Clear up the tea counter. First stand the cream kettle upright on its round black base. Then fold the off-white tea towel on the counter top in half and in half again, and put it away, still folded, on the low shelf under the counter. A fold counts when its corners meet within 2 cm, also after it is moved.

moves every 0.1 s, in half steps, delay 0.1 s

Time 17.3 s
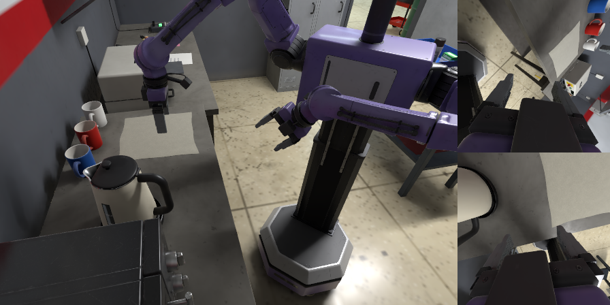C541 R450629437500600499490501599092e514530471 L529635419443573538439431540082e629587351

R510566629502494501500 L456630535518500532500
R510566629502494501500 L459626532517500529500
R510566629502494501500 L467608529515500524500e496618528
R512566629500494500500e480510546 L476584521510500519497e501596528
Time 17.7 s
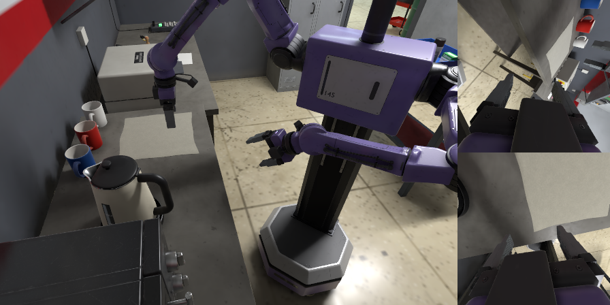C541 R452640458500600500486500599092e511530481 L522655425432557546452418531082e627607354

R510566629500494500500e479514535 L485552512506500513497
R509564624502494501500e477516524
R508554604502494501500e478516520
R508540581e482514515
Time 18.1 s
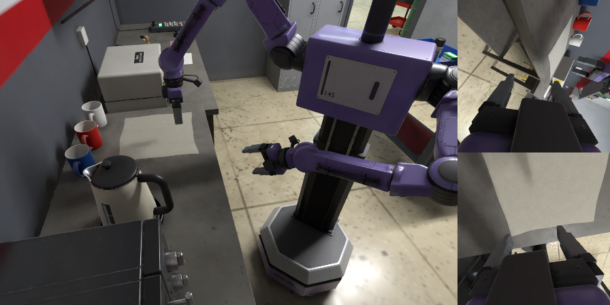C541 R454651479500600499483501598092e508533487 L520664427428550548458414528079e628615357

R504524548e489508507
hold
R502502507
hold
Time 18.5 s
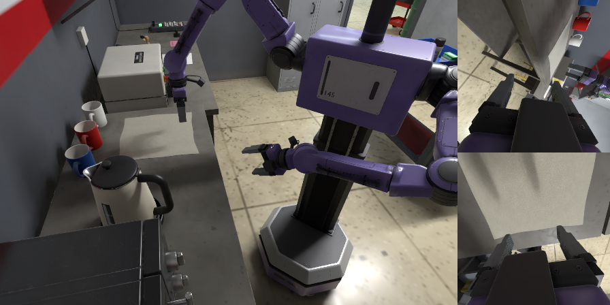C541 R454655487500600500481500598092e506534488 L519664427428550548458413528079e628615357

hold
hold
R484520497
R467542493
